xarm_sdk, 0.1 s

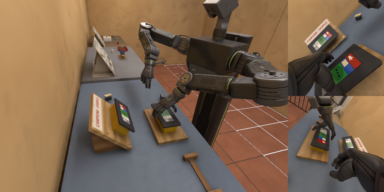R 415 -132 134, 0 0 -100, 73 68 0, 11, tips 13 28 104, 19 51 105, 5 51 105, -8 34 55, -18 33 50. L 449 68 76, -2 0 -100, -95 31 2, 81, tips 13 20 98, 18 -99 98, 3 -99 99, -11 -100 96, -23 -96 80. Base. Camera 888 514 539, -49 -71 -51, -84 54 4
right.set_servo_cartesian([415.0, -131.5, 134.0, -179.9, 0.1, 132.8])
right.set_gripper_position(113)
right.move_thumb(12.9, 27.5, 104.5)
right.move_index(19.5, 50.7, 105.2)
right.move_middle(4.9, 51.0, 105.2)
right.move_ring(-8.2, 33.7, 55.3)
right.move_little(-18.0, 32.8, 50.1)
left.set_servo_cartesian([449.3, 67.7, 75.7, 179.0, -0.3, -108.2])
left.set_gripper_position(850)
left.move_thumb(12.7, 20.2, 97.9)
left.move_index(17.5, -99.3, 98.3)
left.move_middle(3.0, -99.4, 99.4)
left.move_ring(-10.8, -99.9, 96.0)
left.move_little(-23.5, -96.1, 79.6)
base.move(0.0, 0.0, 0.0)

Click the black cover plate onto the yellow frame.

right.set_servo_cartesian([413.9, -134.9, 138.6, -179.9, 0.1, 132.8])
right.set_gripper_position(425)
right.move_thumb(12.9, 10.3, 104.5)
right.move_index(19.5, 68.5, 105.2)
right.move_middle(4.9, 68.3, 105.2)
right.move_ring(-8.3, 33.5, 56.0)
right.move_little(-17.9, 32.8, 50.1)
left.set_servo_cartesian([449.7, 68.2, 101.1, 179.1, 0.0, -108.2])
left.move_thumb(12.6, 20.4, 97.8)
left.move_index(17.6, -99.7, 97.7)
left.move_middle(3.1, -99.5, 99.4)
left.move_ring(-10.6, -99.3, 96.8)
left.move_little(-23.8, -97.3, 79.0)
base.move(0.0, 0.2, 0.0)
